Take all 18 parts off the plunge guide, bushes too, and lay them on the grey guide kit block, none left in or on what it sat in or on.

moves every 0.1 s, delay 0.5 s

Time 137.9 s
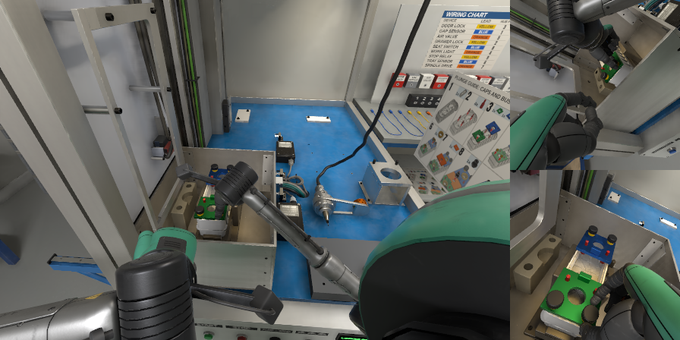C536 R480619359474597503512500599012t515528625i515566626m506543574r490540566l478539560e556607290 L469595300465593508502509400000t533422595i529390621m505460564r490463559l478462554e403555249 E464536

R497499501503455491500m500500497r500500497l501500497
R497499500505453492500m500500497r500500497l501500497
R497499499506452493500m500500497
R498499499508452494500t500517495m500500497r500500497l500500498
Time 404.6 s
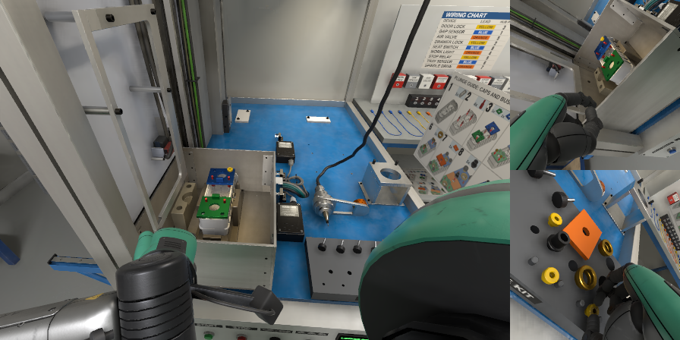C536 R624653321527596499507500600005t517533606i518560608m506544564r490542558l478541552e577595222 L469596300465593508502509400000t533422595i529390621m505460564r490463559l478462554e403555249 E464536

R500499500i500501500
R500491500t500498500i500502500
R499481500t500497501i499503500
R491472503500498501500t500494501i499506500m500499503r500500502l500500502
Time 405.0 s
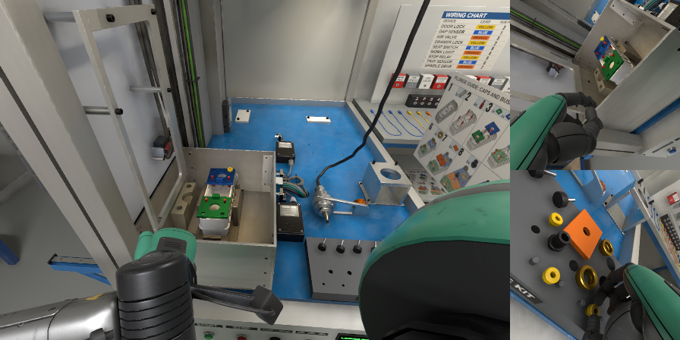C536 R624653321527596499506500600005t517533606i518560608m506544564r490542558l478541552e577595222 L469596300465593508502509400000t533422595i529390621m505460564r490463559l478462554e403555249 E464536

R480467508500495502500t500496500m500499506l500499504
R467470514500492504500m500499507r500499506l500499503
R458476518500490505500m500500506
R454480520500489506500r500499505l500500502
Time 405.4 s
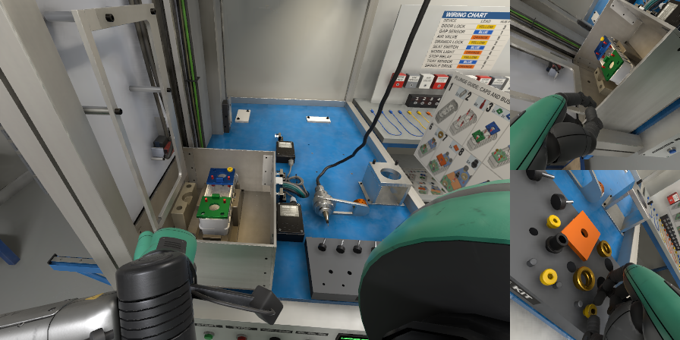C536 R623649321527596498506500600008t517531606i518562608m506544564r490542558l478541552e577594221 L469596300465593508502509400000t533422595i529390621m505460564r490463559l478462554e403555249 E464536

R453480520500489506500m500500502r500500502
R453479519500490506500m500500501r500500502
R453480519500489506500l501500502
R453480520500489506500
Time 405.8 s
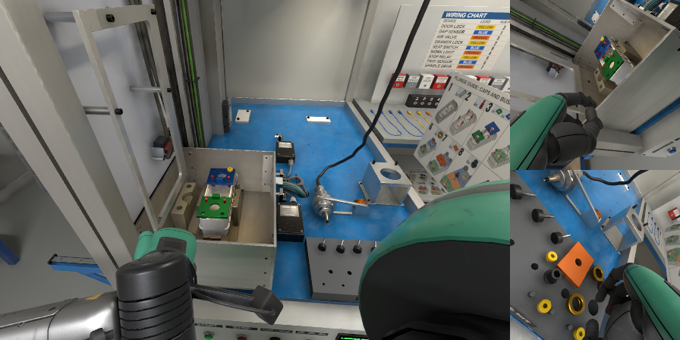C536 R610637327522597501496500600013t517527606i517567608m506543572r490541563l478540555e580592221 L469596300465593508502509400000t533422595i529390621m505460564r490463559l478462554e403555249 E464536

R453480520500489506500
R453479520500489506500l500499501
R454479520500489506500
R454480520500489506500
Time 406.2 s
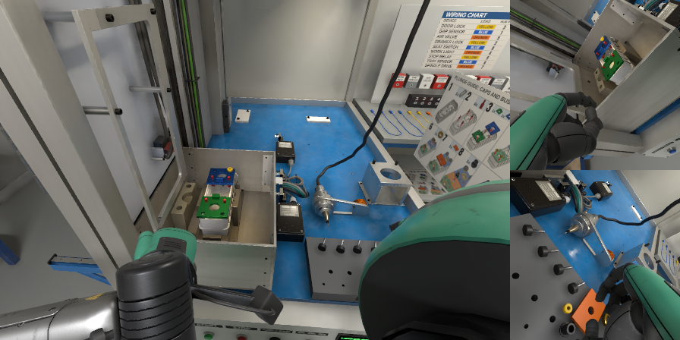C536 R589628336514599505480498598014t517527606i517567608m506543574r490541566l478540558e584594228 L469596300465593508502509400000t533422595i529390621m505460564r490463559l478462554e403555249 E464536

R453480520500490506500l501500500
R453480520501490506500
R453480520501489507500
R453483520500489506500
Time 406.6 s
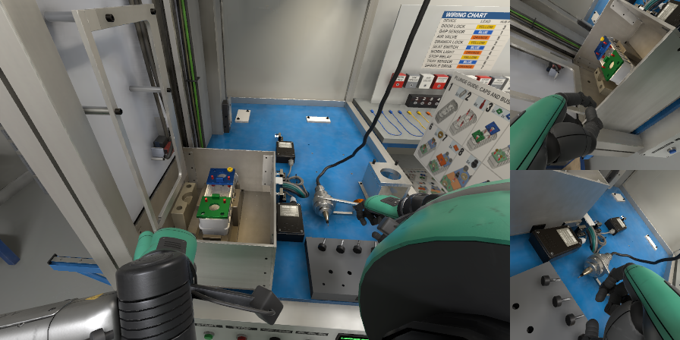C536 R569620345505600506464496593014t517527606i517567608m506543574r490540566l478539559e589596241 L469596300465593508502509400000t533422595i529390621m505460564r490463559l478462554e403555249 E464536

R452486521500489506500
R450491522499489506500
R450495522499489506500
R454497525500488503500
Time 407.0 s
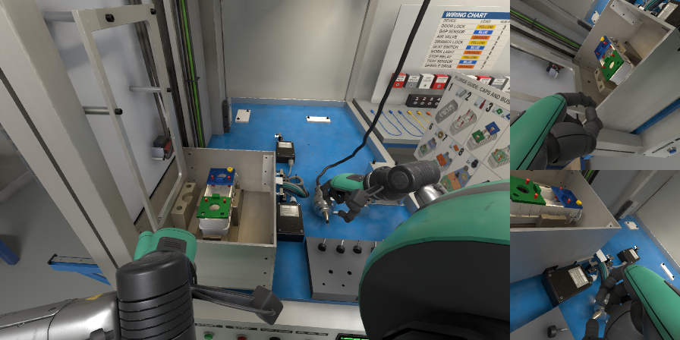C536 R548611354495600506450492586014t517527606i517567608m506543574r490540566l479539559e591598259 L469596300465593508502509400000t533422595i529390621m505460564r490463559l478462554e403555249 E464536

R459498529502487500500e484492545
R464499532505486496500e482489544
R468500533507485494500e480486541
R470500534508484493500e476486538
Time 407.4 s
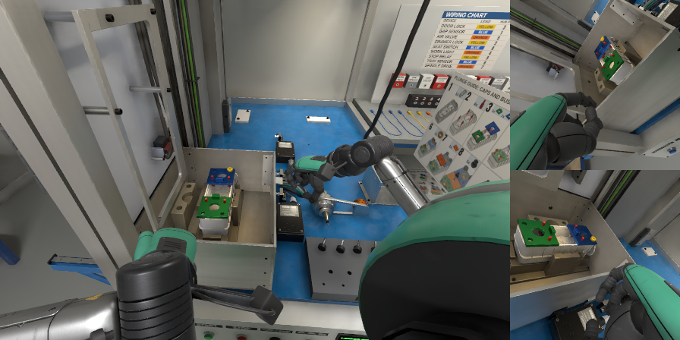C536 R526607364486599503437489577014t517527606i517567608m506543574r490540566l479539559e589596279 L469596300465593508502509400000t533422595i529390621m505460564r490463559l478462554e403555249 E464536

R471501534508484492500e471488535
R472505534509484492500
R472509534509484493500
R472514532510485495500
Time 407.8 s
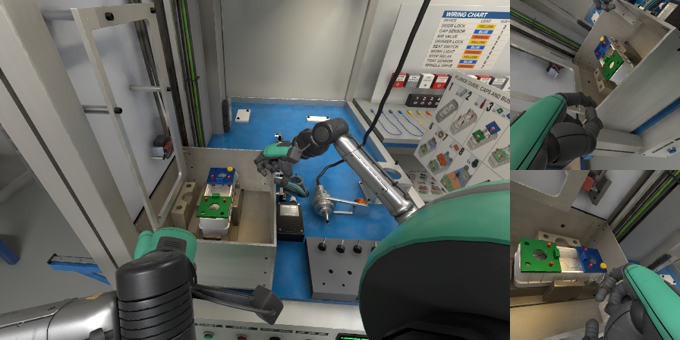C536 R511607377491600505422490561014t517527606i517567608m506543574r490540566l479539559e582590299 L469595300465593508502509400000t533422595i529390621m505460564r490463559l478462554e403555249 E464536

R473517530510485495500
R477517525509487496500
R481514521508489497500
R486512515506492498500
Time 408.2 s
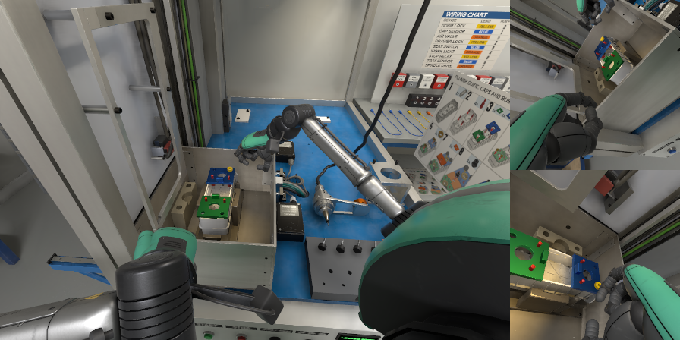C536 R500609393502599515408496540014t517527606i517567608m506543574r490540566l479539559e568585314 L469595300465593508502509400000t533422595i529390621m505460564r490463559l478462554e403555249 E464536

R490508510504495498500
R494504504503497499500
hold
hold
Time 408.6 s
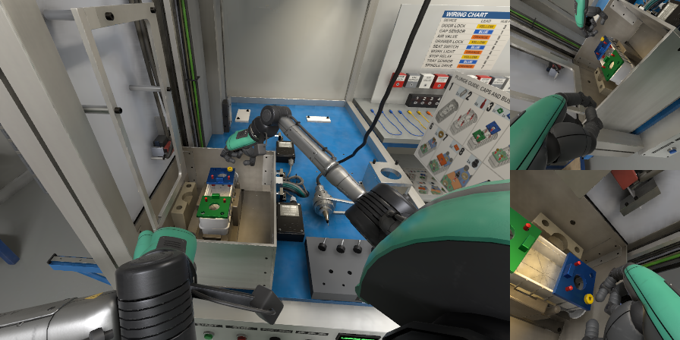C536 R491615405504596527402499521014t517527606i517567608m506543574r490540566l479539559e555582320 L469595300465593508502509400000t533422595i529390621m505460564r490463559l478462554e403555249 E464536

R500500500
R499501501
R495505503
R491510504
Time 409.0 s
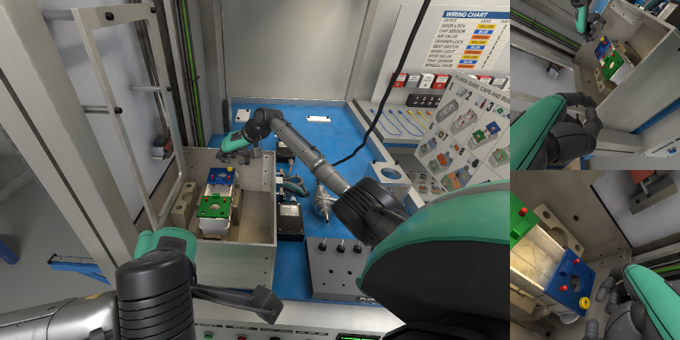C536 R488618408505595531401500516014t517527606i517567608m506543574r490540566l479539559e552581321 L469595300465593508502509400000t533422595i529390621m505460564r490463559l478462554e403555249 E464536

R491512504
R492512503
R495511502500500500500
R498510501
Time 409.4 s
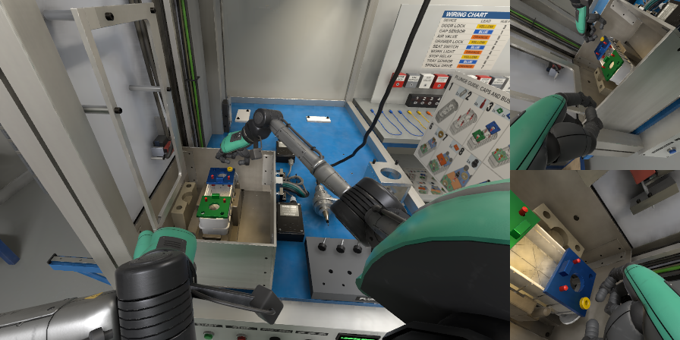C536 R487619409505595531401500516014t517527606i517567608m506543574r490540566l479539559e550581321 L469595300465593508502509400000t533422595i529390621m505460564r490463559l478462554e403555249 E464536

hold
R500501500
hold
hold
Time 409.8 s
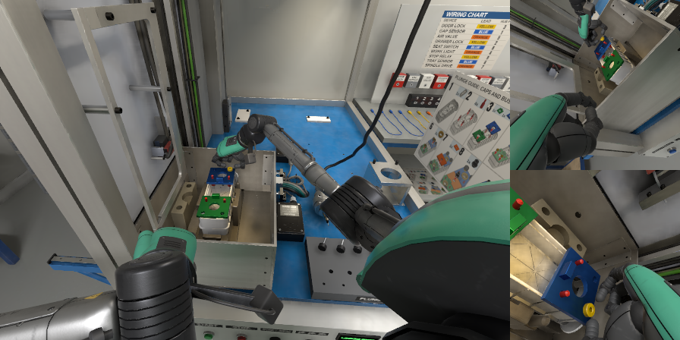C536 R484624410505595531401500516014t517527606i517567608m506543574r490540566l479539559e546581322 L469595300465593508502509400000t533422595i529390621m505460564r490463559l478462554e403555249 E464536

hold
Rt500502500i500497500
Rt501505500i501495500
hold
Ri500495500
Ri500495500
Rt499497500
Rt500499500i500499500
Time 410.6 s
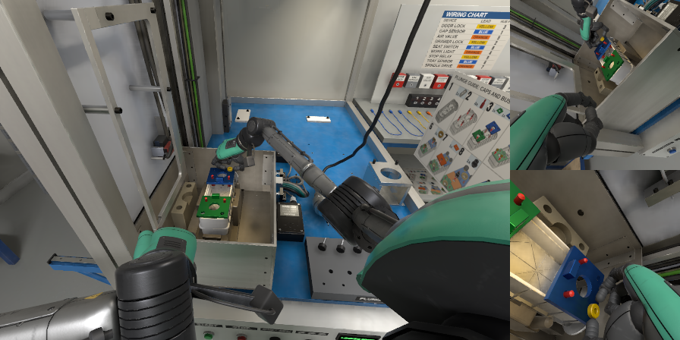C536 R484625410505595531401500516012t517528606i517566608m506543574r490540566l479539559e545581322 L469595300465593508502509400000t533422595i529390621m505460564r490463559l478462554e403555249 E464536

Rt500502499i500499499m500500499r500500498l500500499
Ri500498499m500500497r500500497l500500497
Rt500504499i500497499
Ri500496499m500500497r500500497l501501497
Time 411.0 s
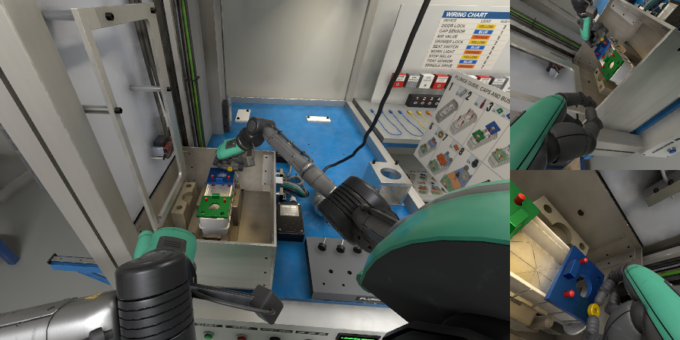C536 R484625410505595531401500516006t518531606i518560608m506543574r490540566l479539559e545581322 L469595300465593508502509400000t533422595i529390621m505460564r490463559l478462554e403555249 E464536

Rm500500497r500500497
Rm500500497l501501498
Ri501496498m500500497r500500497l500500498
R500498500
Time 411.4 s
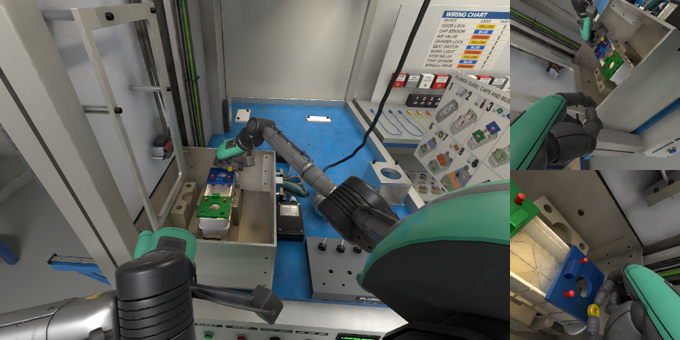C536 R484625410505595531401500516005t518531606i518560607m506543572r490540564l478539557e545581322 L469595300465593508502509400000t533422595i529390621m505460564r490463559l478462554e403555249 E464536

R500494500m500500497r500501498l500501498
R500489501
R500486500
R504484494498501501500m500501499r500501499
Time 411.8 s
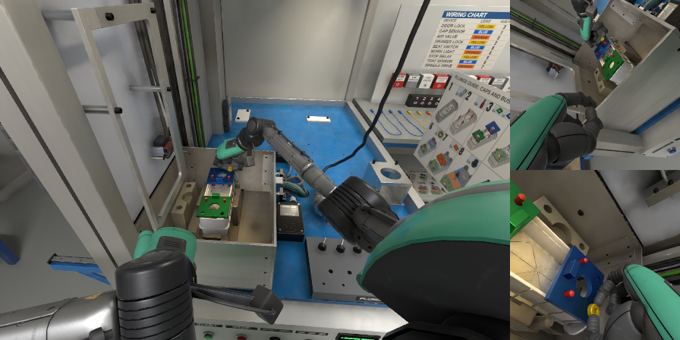C536 R484625410505595531401500516004t517532606i518560608m506543568r490540561l479540554e545581322 L469595300465593508502509400000t533422595i529390621m505460564r490463559l478462554e403555249 E464536

R510483488495501501500
R519481480492502502500
R525480472490503503500
R530480467488504503500
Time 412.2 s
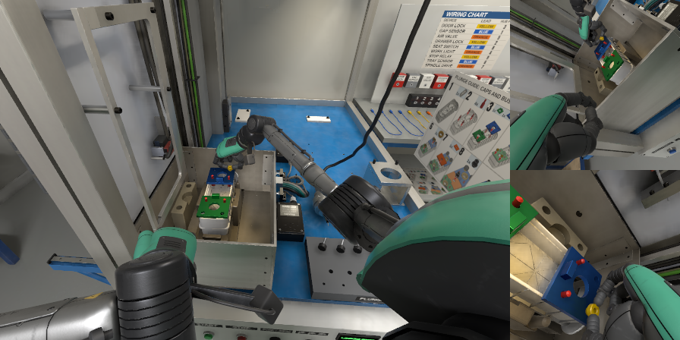C537 R484622410505595531401500516004t518533606i518560608m506543565r490541559l479541552e546580322 L469595300465593508502509400000t533422595i529390621m505460564r490463559l478462554e403555249 E464536

R532480464487504503500
R533484462486503504500
R534489461486504504500
R535495460486504504500
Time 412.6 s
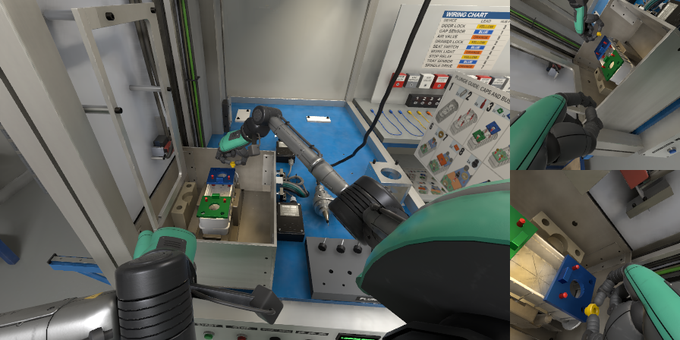C537 R490614403503597523402499519005t518533606i518560608m506544564r490542558l479541552e556582320 L469595300465593508502509400000t533422595i529390621m505460564r490463559l478462554e403555249 E464536

R536498460487504504500
R539500463488505504500
R543500467491506503500
R546501473497509500500e526509461
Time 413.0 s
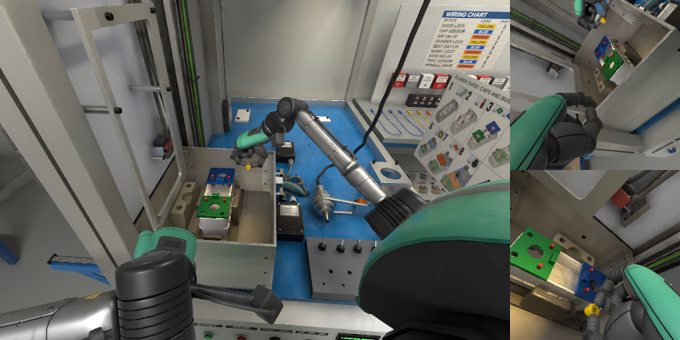C536 R503607387498600505403497525005t518533606i518560608m506544564r490542558l479541552e572584313 L469595300465593508502509400000t533422595i529390621m505460564r490463559l478462554e403555249 E464536

R549503479502512498500e520512457
R551507483504513496500
R552511485504513495500
R551515486504513494500
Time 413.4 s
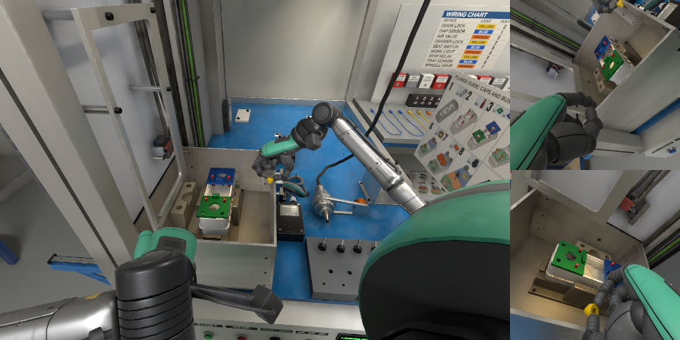C536 R518606369491599489406495533005t518533606i518560608m506544564r490542558l479541552e587586299 L469595300465593508502509400000t533422595i529390621m505460564r490463559l478462554e403555249 E464536

R550519486503514493500
R549521486503514493500
R548521486503513494500
R548521486503513494500
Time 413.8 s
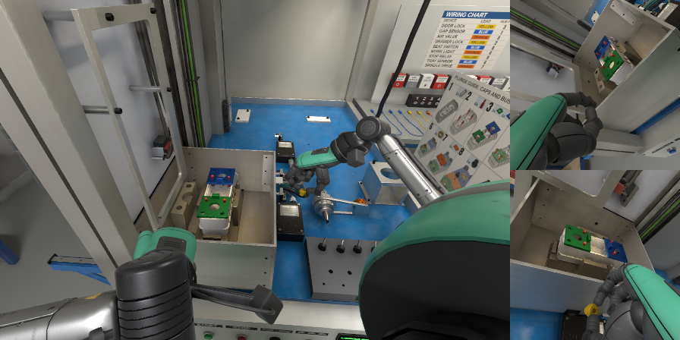C536 R539608360492600495413496549005t518533606i518560608m506544564r490542558l479541552e594591279 L469595300465593508502509400000t533422595i529390621m505460564r490463559l478462554e403555249 E464536

R548521486504513494500
R548521486504513493500
R547522486504513493500
R547521486504513494500
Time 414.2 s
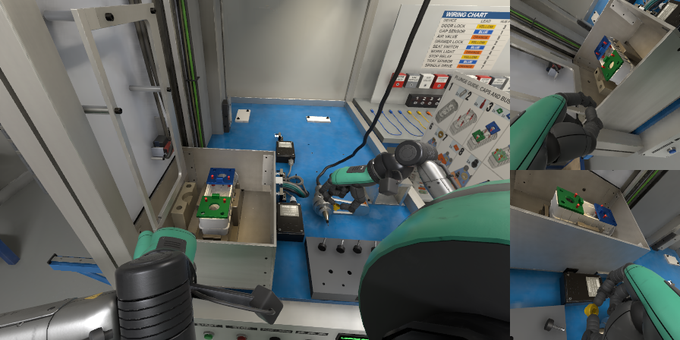C536 R561616354501600501424500565005t518533606i518560608m506544564r490542558l479541552e594595261 L469595300465593508502509400000t533422595i529390621m505460564r490463559l478462554e403555249 E464536

R547521486503513494500
R547521486503513494500
R546521487504513494500
R544519488504512494500
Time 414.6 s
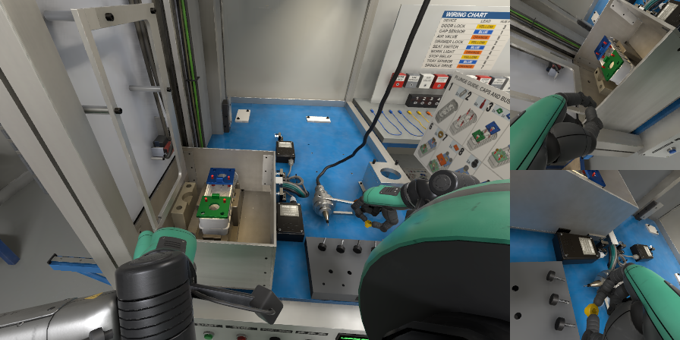C536 R582625348510599505438502579005t518533606i518560608m506544564r490542558l479541552e591596246 L469595300465593508502509400000t533422595i529390621m505460564r490463559l478462554e403555249 E464536

R539518489503511494500
R531517491503510495500
R523516493502508496500
R514515496501504498500
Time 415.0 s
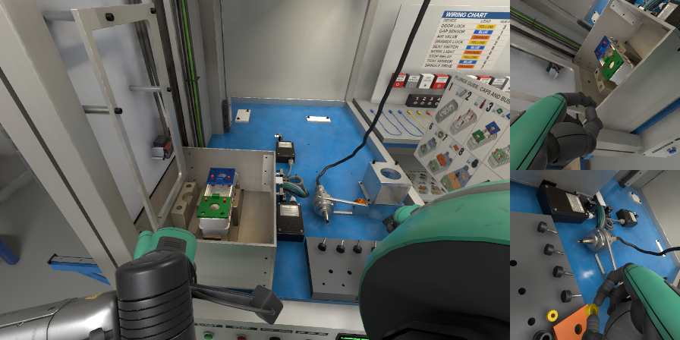C536 R603634342519598508455502589005t518533606i518560608m506544564r490542558l479541552e587596237 L469595300465593508502509400000t533422595i529390621m505460564r490463559l478462554e403555249 E464536

R508516498501502499500
R504516499
R501516500
R499516500
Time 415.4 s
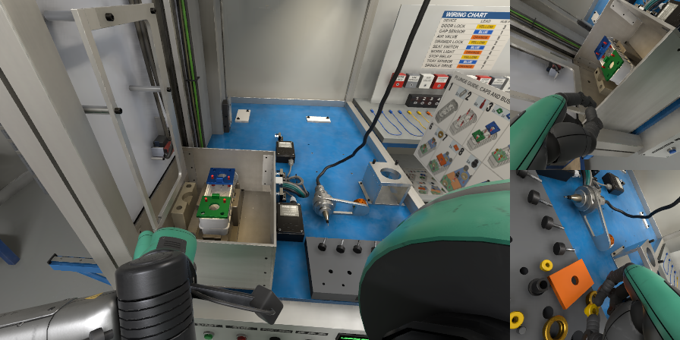C536 R619642337528596508470500595005t518533606i518560608m506544564r490542558l479541552e584597233 L469595300465593508502509400000t533422595i529390621m505460564r490463559l478462554e403555249 E464536

R499514500
R500507500
hold
hold
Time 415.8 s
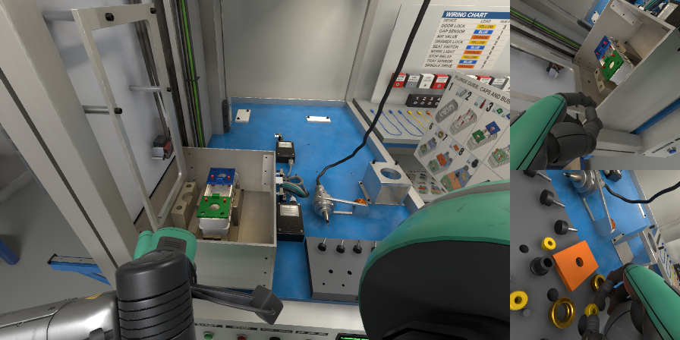C536 R622649336529595508473500596005t518533606i518560608m506544564r490542558l479541552e582599234 L469595300465593508502509400000t533422595i529390621m505460564r490463559l478462554e403555249 E464536

hold
Ri500497499
R500501500t500500501i500499500
R500500500t500499500i500501500
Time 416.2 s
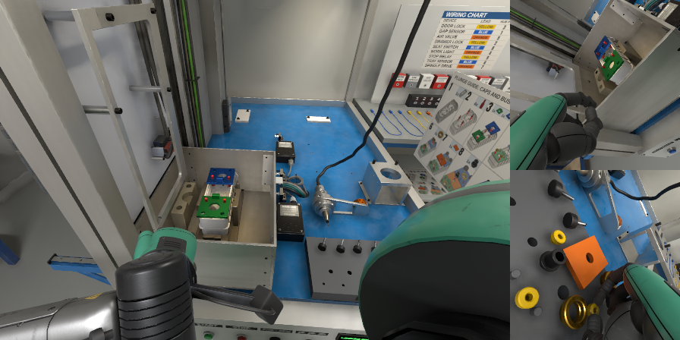C536 R622653336530595509473500596004t517533606i518560608m506544564r490542558l479541552e582599235 L469595300465593508502509400000t533422595i529390621m505460564r490463559l478462554e403555249 E464536

R500498500t500498500i500502500
R500491500t500497501i500503500
R499482500500499500500t500496500i500504500
R491472502499498501500t500491500i499508499m500499505r500499504l500499503
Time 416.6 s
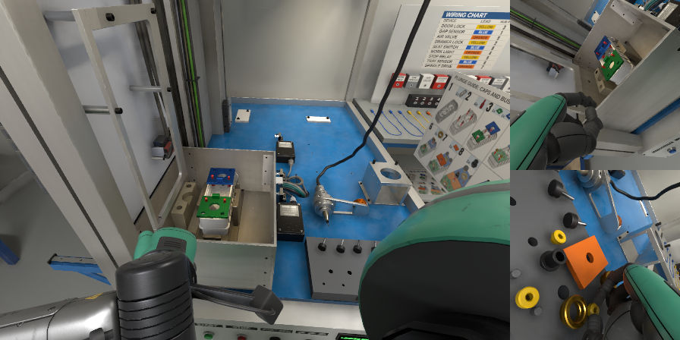C536 R622653336530595509473500596004t517533605i518560608m506544564r490542558l479541552e582599235 L469595300465593508502509400000t533422595i529390621m505460564r490463559l478462554e403555249 E464536

R481467505499496502500t499488501i498513499m500500506e505497501
R469470509498493504500t498485506i497516505m500500506
R458476512498491506500t497485513i498517514m500500505r500500502l500500502
R454479514497489506500t499485515i499514516m500500504r500500502
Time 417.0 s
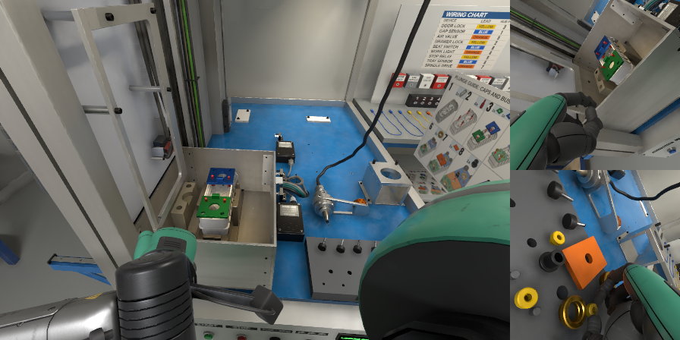C536 R622650336530595508473500596008t517531606i518563608m506544564r490542558l479541552e582598233 L469595300465593508502509400000t533422595i529390621m505460564r490463559l478462554e403555249 E464536

R453479514497489506500t501482512i500514511r500500502l500500502
R453479513497489506500t502484506i501513504r500500502
R452479513497489506500t500490501i500510500r500500502l500500502
R452479514497490506500t499496499
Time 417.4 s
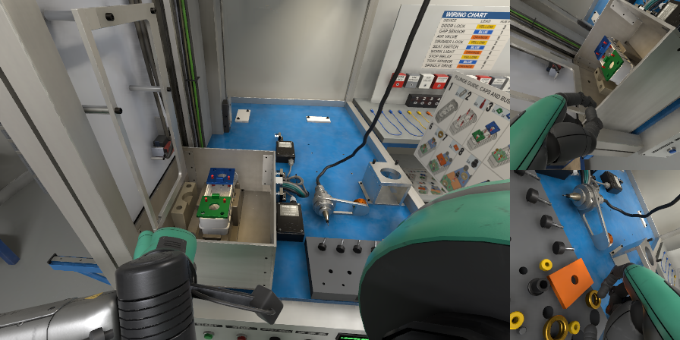C536 R612638339525596509465500594031t516516610i515579611m506544571r490541562l478540555e585597235 L469595300465593508502509400000t533422595i529390621m505460564r490463559l478462554e403555249 E464536

R453479514498490507500r500499501
R453479514498489507500l501499501
R453479514497489506500t500499500
R453479514497489506500
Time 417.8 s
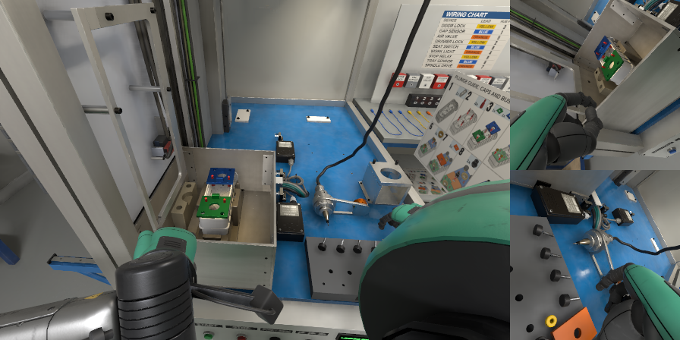C536 R588628346514599508448500586065t516493625i515601625m506544574r490541565l478540558e589597242 L469595300465593508502509400000t533422595i529390621m505460564r490463559l478462554e403555249 E464536

R453479514498489507500
R453480514498490507500
R453481514497490506500
R452482514497489506500
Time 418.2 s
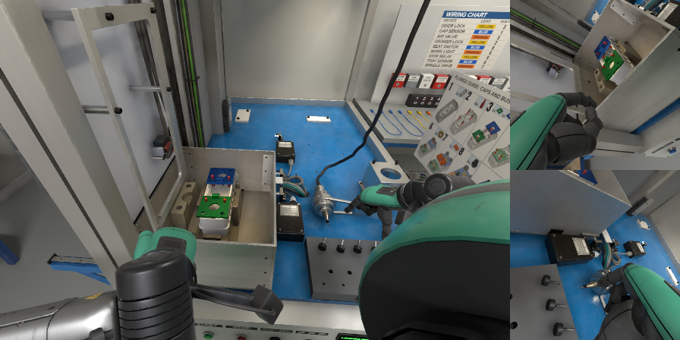C536 R570620352505600506437498578066t515492624i515603625m506544574r490540566l479540559e592597255 L469595300465593508502509400000t533422595i529390621m505460564r490463559l478462554e403555249 E464536

R451484514497489506500
R450488515496490506500
R449492517497490505500e483492542
R451493522499489502500e479490543
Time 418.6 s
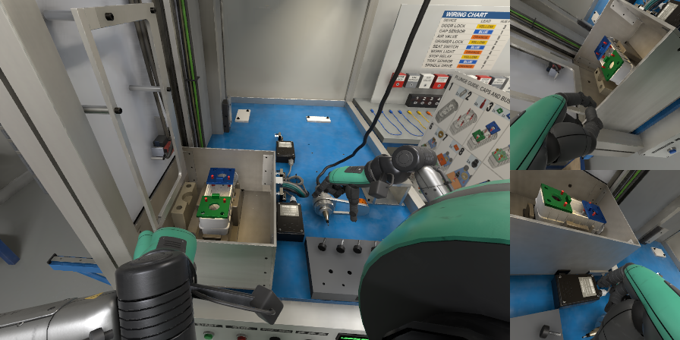C536 R549611358495600502426495567067t515491624i515603625m506544574r490540566l479539559e592595272 L469595300465593508502509400000t533422595i529390621m505460564r490463559l478462554e403555249 E464536

R452494527502488499500e475487545
R455495531505488497500e469486543
R456498533506488497500
R457502534507487497500
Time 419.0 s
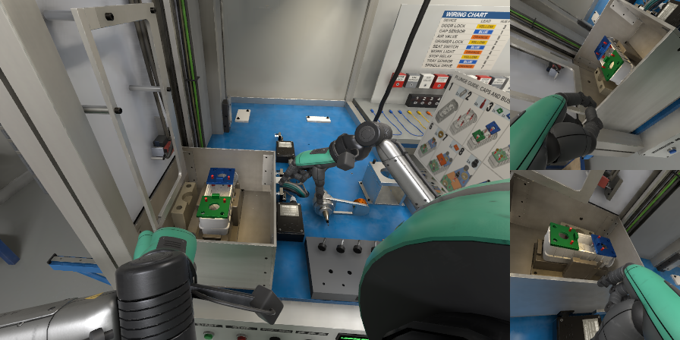C536 R527605364488599495416493554067t515491624i515603625m506544574r490540566l479539559e588592290 L469595300465593508502509400000t533422595i529390621m505460564r490463559l478462554e403555249 E464536

R458508534508487497500
R459513532508488497500
R461517529508489497500
R467516524507490498500
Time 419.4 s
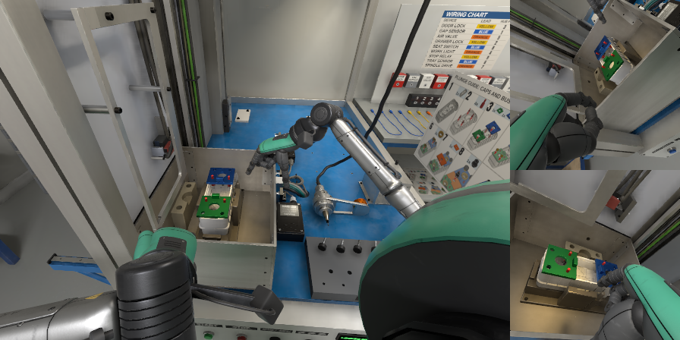C536 R507603377492600495408495538067t515491624i515603625m506544574r490540566l479539559e575585310 L469595300465593508502509400000t533422595i529390621m505460564r490463559l478462554e403555249 E464536

R473514519506492498500
R480510514504494499500
R486507510503496499500
R492504505503498500500
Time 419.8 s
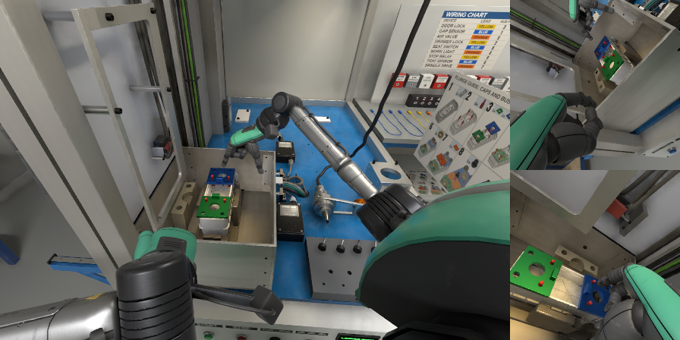C536 R491608392498600503402498520067t515491624i515603625m506544574r490540566l479539559e555580321 L469595300465593508502509400000t533422595i529390621m505460564r490463559l478462554e403555249 E464536

R497501501502499500500
hold
hold
R497508501500499500500
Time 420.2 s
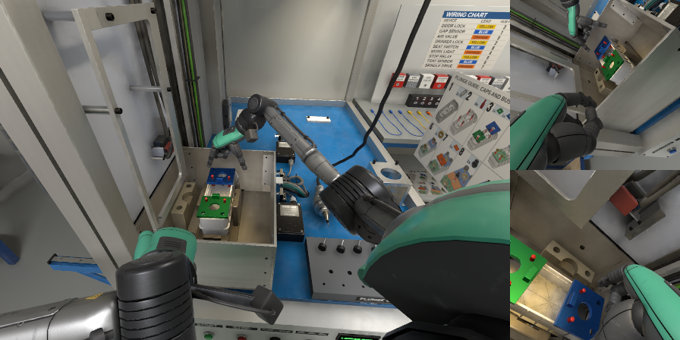C536 R481613400501600509400500509067t515491624i515603625m506544574r490540566l479539559e543575325 L469595300465593508502509400000t533422595i529390621m505460564r490463559l478462554e403555249 E464536

R494516502500498500500
R493518501500497500500
R495517501
R497514501500499501500
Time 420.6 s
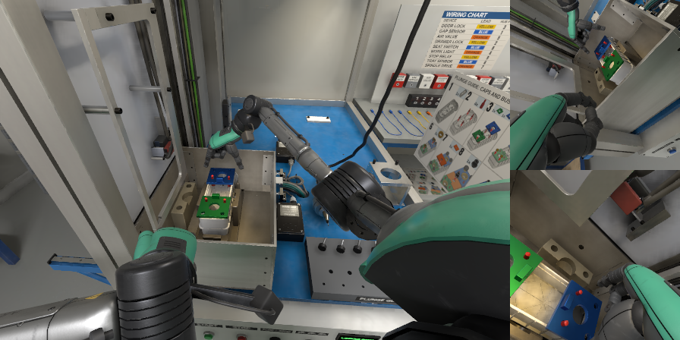C536 R479614401501599511400500507067t515491624i515603625m506544574r490540566l479539559e542575325 L469595300465593508502509400000t533422595i529390621m505460564r490463559l478462554e403555249 E464536

R498511500
R499506500
hold
hold
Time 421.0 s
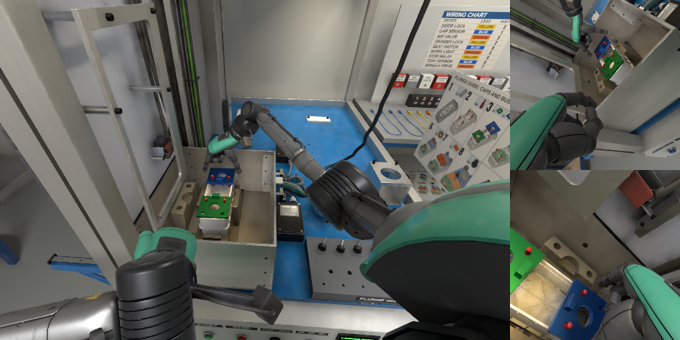C536 R478620402501599510400500504067t515491624i515603625m506544574r490540566l479539559e538575325 L469595300465593508502509400000t533422595i529390621m505460564r490463559l478462554e403555249 E464536

hold
Rt500505500i500495500
hold
Rt500505500i500494500
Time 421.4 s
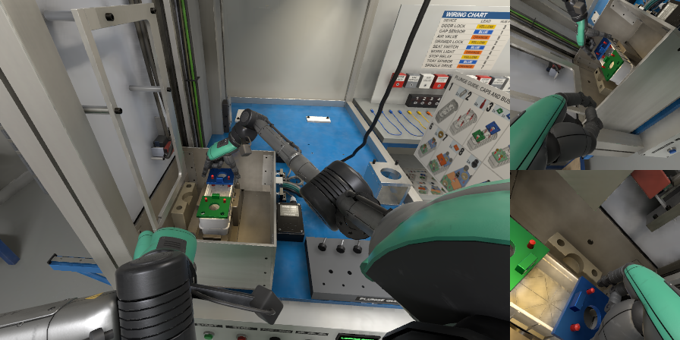C536 R477624402500599510400499504067t515491624i515603625m506544574r490540566l479539559e537575325 L469595300465593508502509400000t533422595i529390621m505460564r490463559l478462554e403555249 E464536

Rt500505500i500494500
Rt500506500i500493500
Rt499500500i500494497
Rt500507501i501493501
R500499499t500515501i501488502m500500497r500500498l500500498
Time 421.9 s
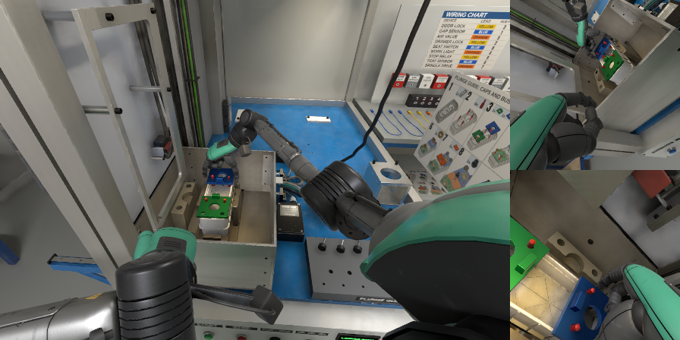C536 R477624402500599510400499504059t515496624i515597625m506544574r490540566l479539559e537575325 L469595300465593508502509400000t533422595i529390621m505460564r490463559l478462554e403555249 E464536

Rt501522501i501483502r500500497
Ri501482501m500500497r500500497l501500497
Rt502520500i501480500m500500497r500500497
Rm500500497r500500497l501501498
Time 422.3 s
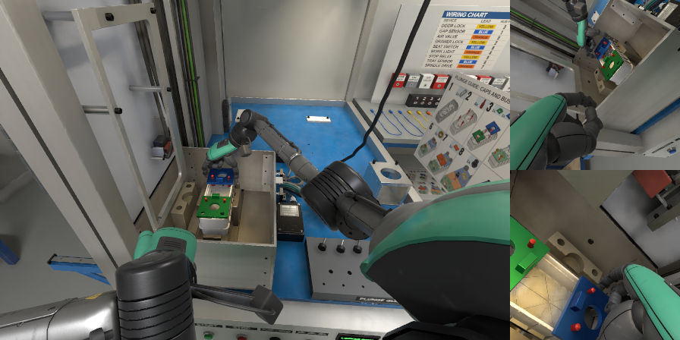C536 R477624402500599510400499504057t515496624i515592624m506544574r490540566l479539559e537575325 L469595300465593508502509400000t533422595i529390621m505460564r490463559l478462554e403555249 E464536

Rm500500497r500500497l500500498
hold
Rt501520501m500500497r500501497l500500498
R500495500 L501501505
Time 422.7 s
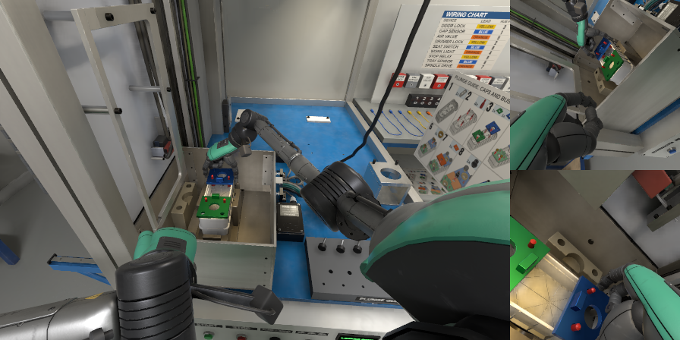C536 R477624402500599510400499504054t515499624i515592625m506544570r490540562l479539556e537575325 L469595300465593508502509400000t533422595i529390621m505460564r490463559l478462554e403555249 E464536

R500487500 L502502515499500500500
R503481498500501500500m500501498r499501498l500501498 L503504527498501500500
R508479494499502500500 L504507538496502499500
R516479488497505501500 L505509546495502499500
R526478481495508502500m500500499r500502499l500501499 L505510551496502500500
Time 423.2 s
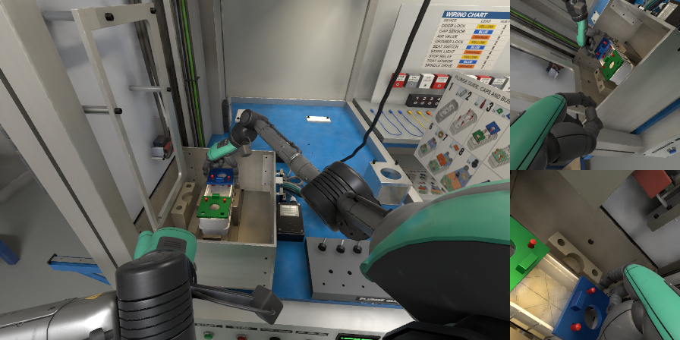C536 R477624402500599510400499504054t515499624i515592625m506544565r491540558l479540553e537575325 L469596301465593508503509400000t533422595i529390621m505460564r490463559l478462554e403555249 E464536

R535477474494511503500 L504512553498503500500e522499516
R539476470493512504500 L503515552502504499500e519500513
R541478468493513504500 L500517550506505499500
R542482467493513504500 L498518547507506499500
